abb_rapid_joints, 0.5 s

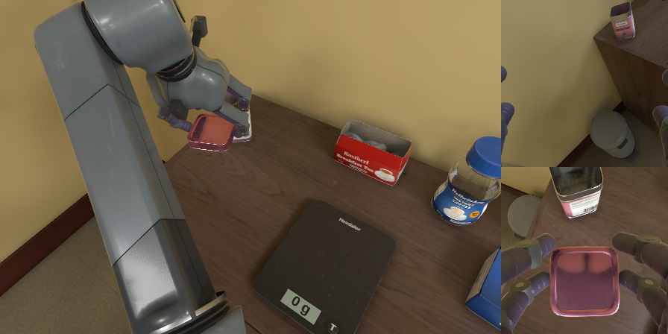R joints 49 12 -52 98 33 -94 124, 716 56 172, 42 17 -89, 40 -92 0, 55, tips 22 -37 176, 22 37 176, -22 47 177, -22 -48 177. L joints -39 38 57 119 -80 62 -163, 513 460 286, 81 -38 -44, -56 -71 -43, 151, tips 22 88 176, 22 -88 176, -22 -88 176, -22 88 176. Torso joints 680. Camera 414 -279 548, 49 42 -76, 59 -80 -7
T_ROB_R: MoveAbsJ [48.9,12.3,-52.0,97.7,32.6,-94.2,123.9], vmax, fine, tool0;
T_ROB_R: g_MoveTo 55.0;
T_ROB_R: Set_thumb [22.1,-37.3,176.1];
T_ROB_R: Set_index [22.1,36.9,175.8];
T_ROB_R: Set_middle [-22.1,46.7,177.1];
T_ROB_R: Set_ring [-22.1,-47.8,177.1];
T_ROB_L: MoveAbsJ [-38.8,38.5,56.5,119.4,-79.8,61.6,-163.2], vmax, fine, tool0;
T_ROB_L: g_MoveTo 151.3;
T_ROB_L: Set_thumb [22.1,87.6,175.9];
T_ROB_L: Set_index [22.1,-87.7,175.8];
T_ROB_L: Set_middle [-22.1,-87.7,175.8];
T_ROB_L: Set_ring [-22.1,87.7,175.8];
Set_torso [680.3];

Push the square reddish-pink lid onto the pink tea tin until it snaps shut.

T_ROB_R: MoveAbsJ [58.5,4.3,-52.4,75.3,41.1,-83.5,104.7], vmax, fine, tool0;
T_ROB_R: g_MoveTo 55.1;
T_ROB_R: Set_thumb [22.1,-36.9,175.5];
T_ROB_R: Set_index [22.1,37.3,175.5];
T_ROB_R: Set_middle [-22.1,5.7,166.0];
T_ROB_R: Set_ring [-22.1,-5.5,166.0];
T_ROB_L: MoveAbsJ [-38.8,38.6,56.6,119.4,-79.8,61.7,-163.1], vmax, fine, tool0;
Set_torso [679.4];
